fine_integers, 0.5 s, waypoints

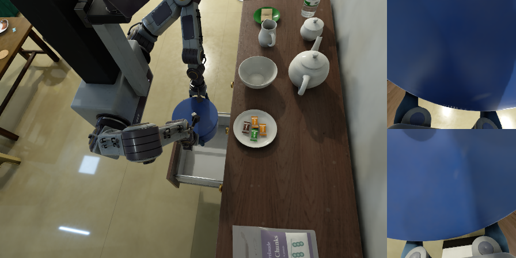R 272 -103 719, 0 22 -98, 100 0 0, 72. L 273 100 720, -1 -23 -97, -100 0 1, 72. Base. Camera 459 -446 1605, -19 41 -89, 98 15 -14
27185,-10255,71891,-21019,-21029,-2292,7200,27274,9976,71953,20957,-20991,2324,7200,0,0,0

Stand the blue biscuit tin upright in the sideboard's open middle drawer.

27678,-9723,60087,-20998,-20878,-2552,7200,28037,8931,60043,20879,-20926,2545,7200,7,-4,0
